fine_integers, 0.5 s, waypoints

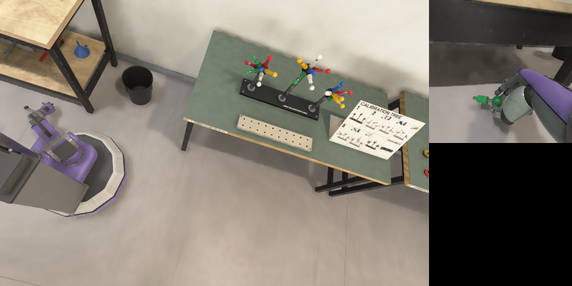R 381 508 59, 26 50 -83, 93 -37 7, 20, tips 15 29 122, 24 65 123, 6 63 125, -9 30 71, -17 31 63. Base. Camera -168 -693 1960, 38 -7 -92, 32 -93 20
38058,50821,5923,-22716,-15754,-7561,2007,1520,2880,12218,2402,6498,12277,641,6277,12458,-850,2986,7102,-1711,3085,6284,0,0,0

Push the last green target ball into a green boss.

38090,50804,5929,-22711,-15753,-7554,499,1512,3434,12087,2404,6492,12277,618,5683,12258,-873,2959,6981,-1623,3113,6386,-175,-1283,0
